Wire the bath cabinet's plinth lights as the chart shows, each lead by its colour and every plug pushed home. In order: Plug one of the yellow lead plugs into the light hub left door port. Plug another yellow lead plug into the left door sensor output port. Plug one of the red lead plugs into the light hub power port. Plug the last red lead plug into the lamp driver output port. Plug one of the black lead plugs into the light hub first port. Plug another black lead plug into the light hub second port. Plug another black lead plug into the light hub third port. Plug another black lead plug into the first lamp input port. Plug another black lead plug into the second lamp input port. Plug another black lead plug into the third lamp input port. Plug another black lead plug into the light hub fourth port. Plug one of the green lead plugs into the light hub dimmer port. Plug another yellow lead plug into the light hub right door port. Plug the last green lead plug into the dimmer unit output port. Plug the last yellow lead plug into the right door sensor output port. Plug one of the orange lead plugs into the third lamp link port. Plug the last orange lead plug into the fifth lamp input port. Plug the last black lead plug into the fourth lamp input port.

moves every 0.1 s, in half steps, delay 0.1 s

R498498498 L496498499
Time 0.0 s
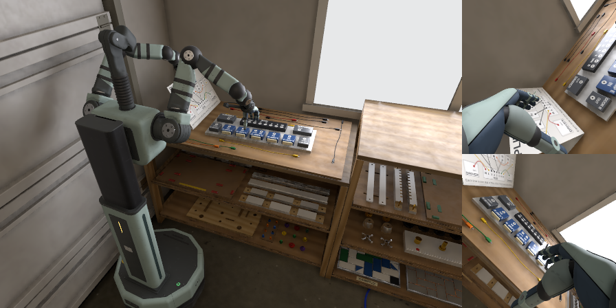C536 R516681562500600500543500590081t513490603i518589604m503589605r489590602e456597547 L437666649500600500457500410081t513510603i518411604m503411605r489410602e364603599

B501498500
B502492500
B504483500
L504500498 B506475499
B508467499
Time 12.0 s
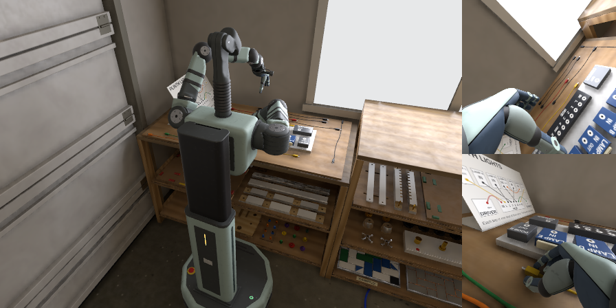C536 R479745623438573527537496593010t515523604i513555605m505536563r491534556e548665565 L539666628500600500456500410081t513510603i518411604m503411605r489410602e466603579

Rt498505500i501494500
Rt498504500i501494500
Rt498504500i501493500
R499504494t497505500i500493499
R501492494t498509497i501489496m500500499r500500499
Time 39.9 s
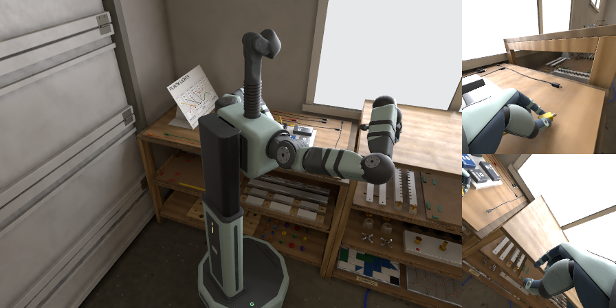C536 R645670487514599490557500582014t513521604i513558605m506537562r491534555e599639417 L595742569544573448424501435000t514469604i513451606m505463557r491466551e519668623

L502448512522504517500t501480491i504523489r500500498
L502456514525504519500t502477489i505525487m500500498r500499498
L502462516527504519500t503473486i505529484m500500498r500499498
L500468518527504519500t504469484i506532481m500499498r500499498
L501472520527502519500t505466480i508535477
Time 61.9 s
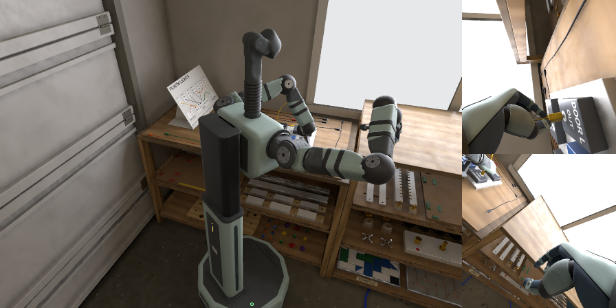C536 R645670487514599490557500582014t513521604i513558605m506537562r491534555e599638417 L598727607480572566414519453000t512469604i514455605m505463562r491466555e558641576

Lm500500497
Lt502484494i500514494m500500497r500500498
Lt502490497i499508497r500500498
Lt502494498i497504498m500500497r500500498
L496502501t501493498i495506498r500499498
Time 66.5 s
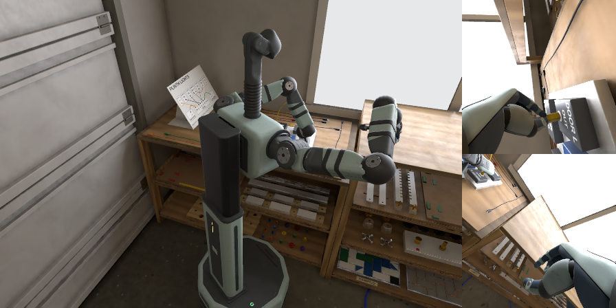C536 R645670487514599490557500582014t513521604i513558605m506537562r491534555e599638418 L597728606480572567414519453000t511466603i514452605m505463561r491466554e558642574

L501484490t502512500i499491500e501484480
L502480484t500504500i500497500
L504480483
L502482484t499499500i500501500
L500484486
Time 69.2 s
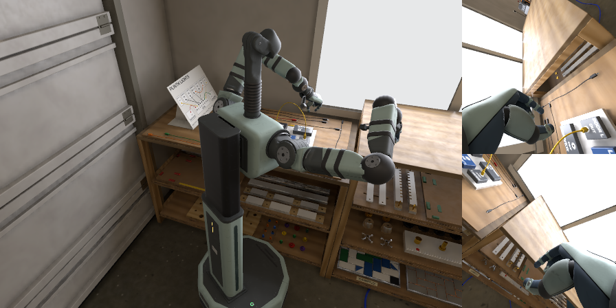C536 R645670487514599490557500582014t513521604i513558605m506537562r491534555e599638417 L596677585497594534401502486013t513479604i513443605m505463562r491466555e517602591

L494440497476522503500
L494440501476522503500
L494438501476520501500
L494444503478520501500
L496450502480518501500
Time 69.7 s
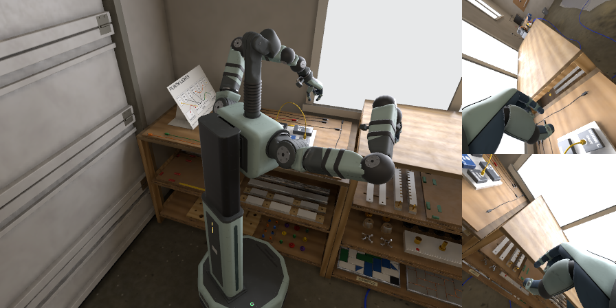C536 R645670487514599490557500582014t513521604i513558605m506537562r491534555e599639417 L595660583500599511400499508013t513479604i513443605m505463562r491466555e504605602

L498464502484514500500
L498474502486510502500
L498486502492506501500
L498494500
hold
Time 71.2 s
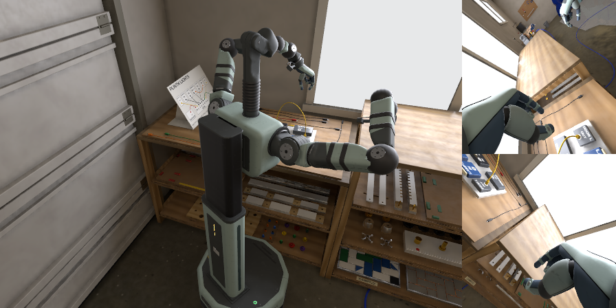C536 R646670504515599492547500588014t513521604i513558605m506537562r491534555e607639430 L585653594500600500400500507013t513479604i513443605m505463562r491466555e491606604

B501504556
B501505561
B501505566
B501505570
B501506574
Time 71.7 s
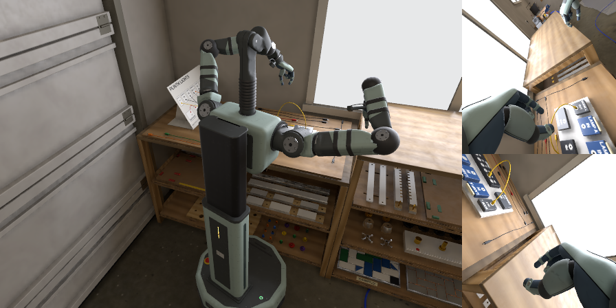C536 R641670537516599495527500596014t513521604i513558605m506537562r491534555e619639456 L562653611500600500401500485013t513479604i513443605m505463562r491466555e468606601

B501506578
B501506580
B501507583
B501507585
B501506585
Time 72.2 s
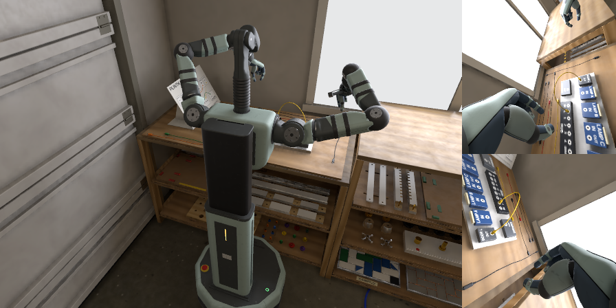C536 R623670577517599500498500600014t513521604i513558605m506537562r491534555e626639493 L526653626500600500410500457013t513479604i513443605m505463562r491466555e439606589

B501506586
B501507585
L498498496 B501507585
B501507585
B501506582
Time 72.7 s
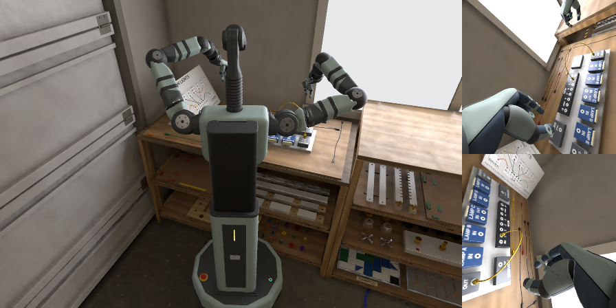C536 R591670614516599505467500594014t513521604i513558605m506537562r491534555e621639535 L484653629500600500428500431013t513479604i513443605m505463562r491466555e413606567

B501506581
B501506579
B501506574
B500506571
B500505567
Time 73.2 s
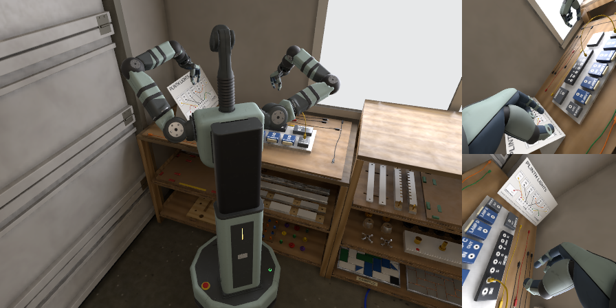C536 R553670637514599510441500580014t513521604i513558605m506537562r491534555e604639571 L446653621500600500451500413013t513479604i513443605m505463562r491466555e397606541

B501505562
B501504557
B501504551
B501503545
B501503540
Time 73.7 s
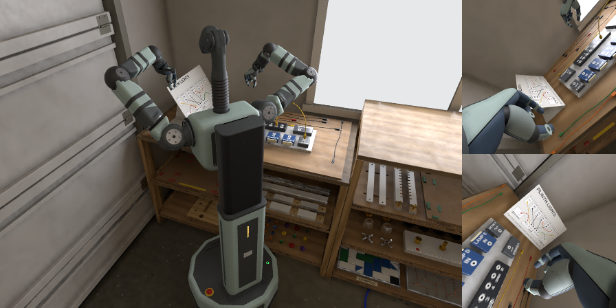C536 R520670647511599513424500565014t513521604i513558605m506537562r491534555e585639593 L420653606500600500472500404013t513479604i513443605m505463562r491466555e390606517

B500503534
B500502527
B500501520
B500501513
B500501506
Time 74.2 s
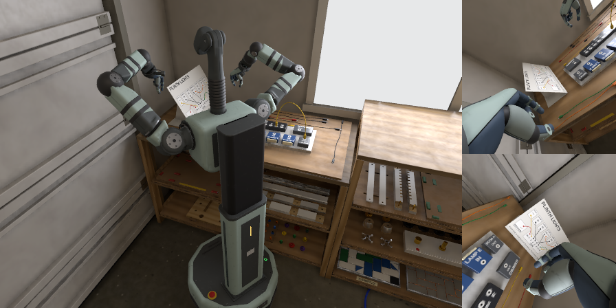C536 R503670649510598514417500556014t513521604i513558605m506537562r491534555e574639603 L407653597500600500484500401013t513479604i513443605m505463562r491466555e388606505

hold
hold
hold
R499504496 L499504496
R499518496e498518500 L499518496e500520502
R500534498e498534500 L499534496e500538502
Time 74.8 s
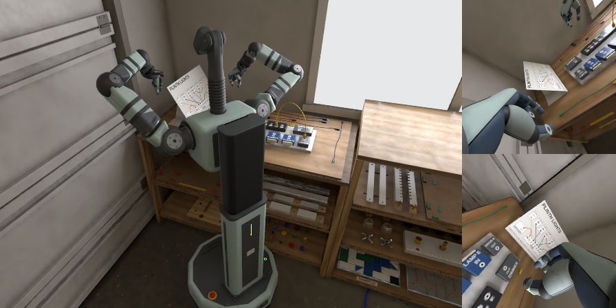C536 R501670649510599514416500555014t513521604i513558605m506537562r491534555e572639604 L407653596500600500485500401013t513479604i513443605m505463562r491466555e388606504

R500546498e498546500 L500548498e498548502
R500550498e500548502 L500552498e496546502
R499546496e500546502 L499548496e496544502
R499540496e498540500 L499540496e498542502
R499538496e498538500 L499538496e500542502
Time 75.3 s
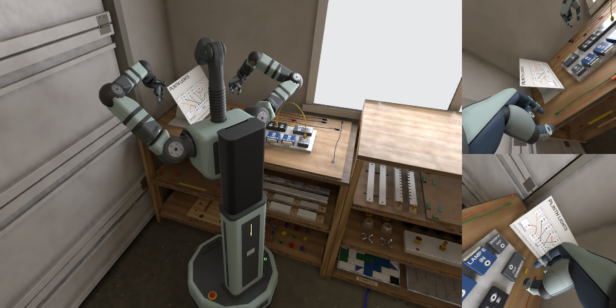C536 R501683649510599514416500555014t513521604i513558605m506537562r491534555e573653604 L407666596500600500485500401013t513479604i513443605m505463562r491466555e387620504

R499538496e498540500 L499540496e502542502
R500530498e496534501 L500532498e504540501
R500516498 L500516498
L499502496
hold
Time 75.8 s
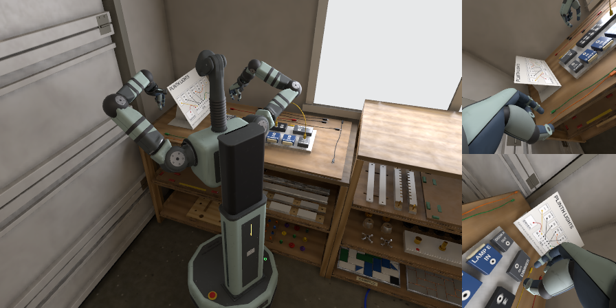C536 R501691649510599514416500555014t513521604i513558605m506537562r491534555e572660604 L406674596500600500485500401013t513479604i513443605m505463562r491466555e388627504

hold
hold
R502500502499504504500i500499500
R503500506497510508500t500502500i500497500
R504500514498516512500t500507499i501492498m500500499r500500499
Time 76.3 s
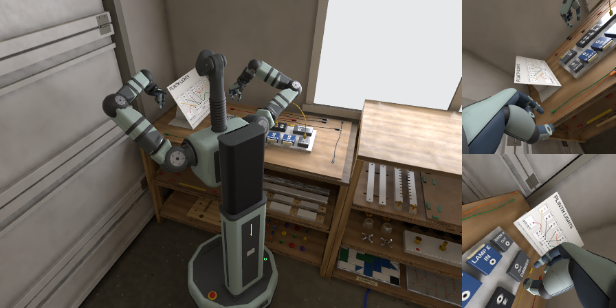C536 R501691649509599514417500556014t513521604i513558605m506537562r491534555e573660604 L406674596500600500485500401013t513479604i513443605m505463562r491466555e388627504

R503502520496520515500t500501500i500498500m500500501r500500501
R503504524494522517500i500502500
R504504528494524519500r500500501
R504506530494524519500
R504508534495526521500
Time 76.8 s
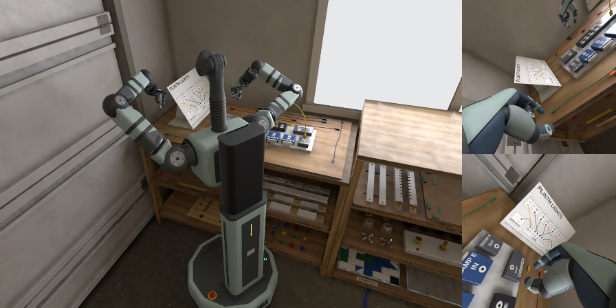C536 R502692655497600509429492570011t513523604i513556605m506537563r491534556e574664604 L406674596500600500485500401013t513479604i513443605m505463562r491466555e388627504

R504512534495526521500
R504514534494524519500
R503514538494524519500e501522504
R503514540495526521500
R503516542495526521500
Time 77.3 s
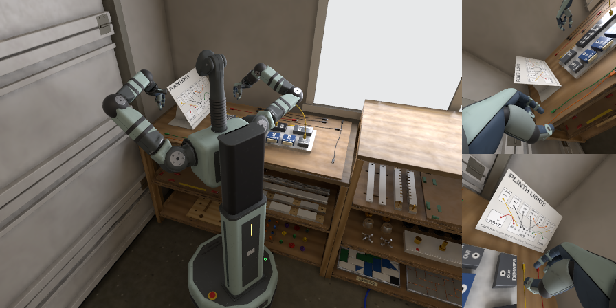C536 R502696665480598506449485585012t513522604i513557605m506537563r491534556e575669604 L406674596500600500485500401013t513479604i513443605m505463562r491466555e388627504

R503516542496526519500
R505520540496524519500
R505522542494524519500
R506524546495526521500
R504522548495526521500
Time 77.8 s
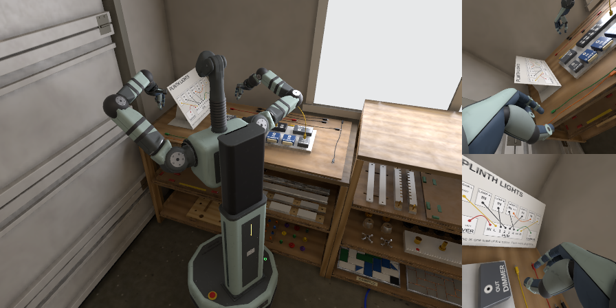C536 R503701677464593507474483595012t513522604i513557605m506537563r491534556e575672605 L406674596500600500485500401013t513479604i513443605m505463562r491466555e388628504

R504524548494524519500
R504526550494524519500
R505534552497526521500
R505542556497526521500
R505550558494524519500
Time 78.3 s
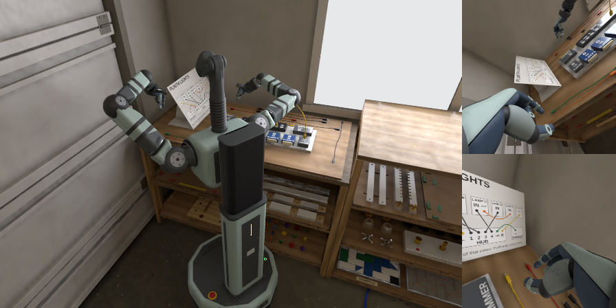C536 R504708692449585512500486599012t513522604i513557605m506537563r491534556e573672607 L406674596500600500485500401013t513479604i513443605m505463562r491466555e388628504

R504554560494524519500
R502560562494526519500
R500562564495526521500
R500564564496524519500
R502560560496522517500
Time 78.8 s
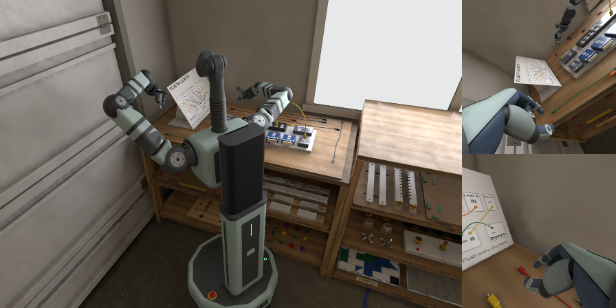C536 R505724709438576520525494597012t513522604i513557605m506537563r491534556e563672615 L406674596500600500485500401013t513479604i513443605m505463562r491466555e388628504

R502548548498518514500
R500534534497514510500
R500516516
R500502502500502502500
hold
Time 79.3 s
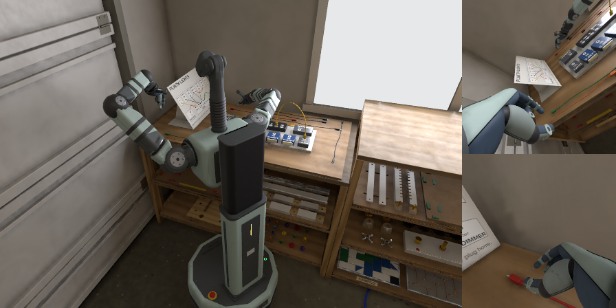C536 R505736722434570527538500592012t513522604i513557605m506537563r491534556e550677622 L406674596500600500485500401013t513479604i513443605m505463562r491466555e388628504

hold
hold
hold
R498498496
R495496495
hold
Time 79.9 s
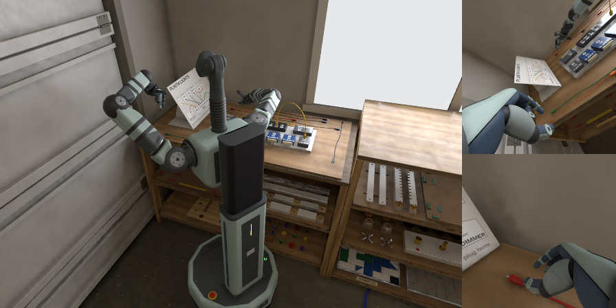C536 R505736722434570528538500592012t513522604i513557605m506537563r491534556e550677622 L406674596500600500485500401013t513479604i513443605m505463562r491466555e388628504

hold
hold
R494500499t500501500
R486502498500502500500t500506499i500495499m500500499r500500499
R478506499502504500500t499500500i499500500
R474512501502504500500t500499500
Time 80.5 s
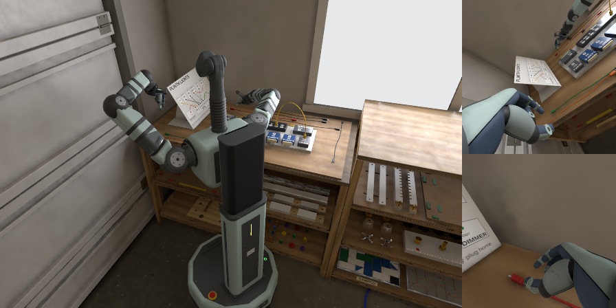C536 R504736722434570528539500592010t513523604i513556605m506537563r491534556e549677623 L407674596500600500485500401013t513479604i513443605m505463562r491466555e388628504

R472518502500504500500i500502501
R472522502500504500500
R476524501
R482522502r500500501
R490520501
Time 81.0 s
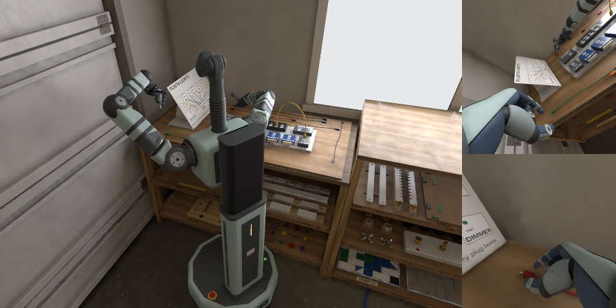C536 R497741723435569530542500591012t513523604i513556606m506537562r491534555e543680625 L406674596500600500485500401013t513479604i513443605m505463562r491466555e388628504

R494516501
R496508499
hold
hold
R502502498t499500501
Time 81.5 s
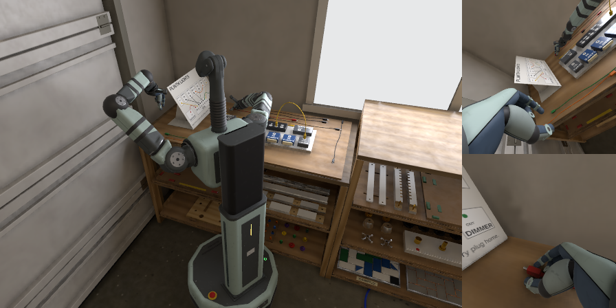C536 R495745724435569530542500591012t513523604i513557606m506537562r491534556e540683626 L407674596500600500485500401013t513479604i513443605m505463562r491466555e388628504

Ri499499499
hold
R500504498
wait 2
Rt498503499
Rt498507500i500497501
hold
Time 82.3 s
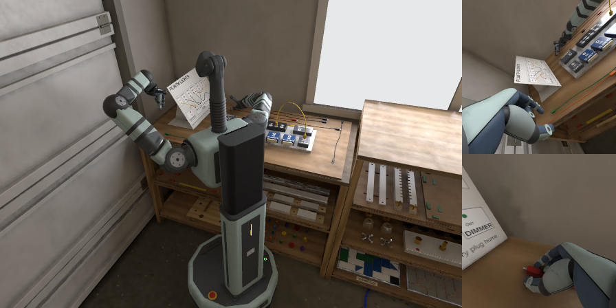C536 R495745724435569530542500591009t514524605i513555605m506537562r491534556e539683626 L406674596500600500485500401013t513479604i513443605m505463562r491466555e388628504

Rt499506500i501496501
R499504496t499507499i501494500
Rt499507499i501493499
Rt498505499i500495499
Rt500515494i502483493m500500499r500500498
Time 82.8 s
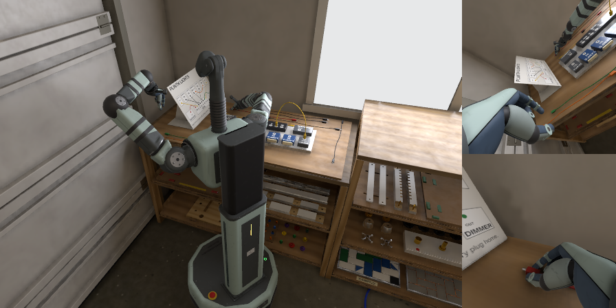C536 R495745724435569531542499591002t514530605i513551606m506537562r491534556e539683626 L406674596500600500485500401013t513479604i513443605m505463562r491466555e388628504

Rt503529485i506470484m500500497
Rt505538475i509462474r500500497
Rm500500497
Rm500500497r500500498
Rt505536477r500500498
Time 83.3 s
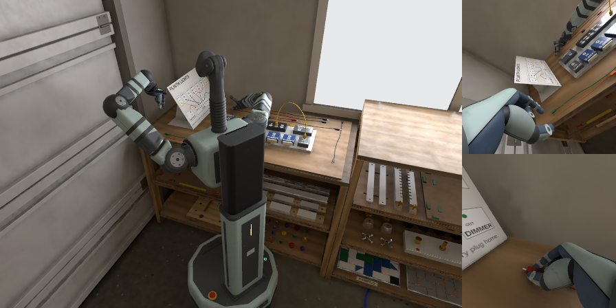C536 R495745724435569531542499591000t514533604i513550606m506537559r491534553e539683626 L406674596500600500485500401013t513479604i513443605m505463562r491466555e388628504

R501500496m500500497r500500498
R503484492497498494500
R505462489495494489500m500500498r500500498
R511434489494492485500t504534479i508464477m500500498r500500498
R514420484493490479500t502527486i506470484m500500498r500501498
